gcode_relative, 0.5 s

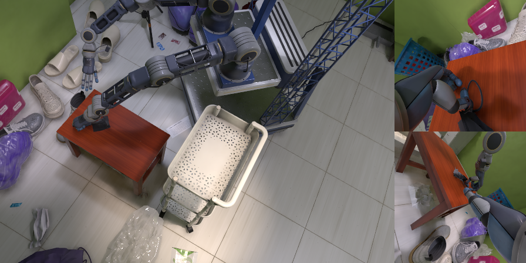R 828 -96 374, 4 13 -99, 31 94 13, 24, tips 47 87 62, 22 120 82, 4 127 88, -14 121 82. L 911 148 348, -3 0 -100, -100 -3 3, 6, tips 14 -26 90, 15 -52 91, 5 -37 62, -8 -34 55. Camera 794 878 1842, -25 -35 -90, -95 28 16

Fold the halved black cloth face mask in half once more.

T1 G91 G1 X0.0 Y-0.1 Z0.0 A0.0 B0.0 C0.0 S24.2
T2 G91 G1 X0.2 Y0.6 Z1.2 A0.0 B0.0 C0.0 S0.0
T2 M100 (thumb) 0.1 -0.8 -0.8
T2 M100 (index) 0.6 6.2 -0.4
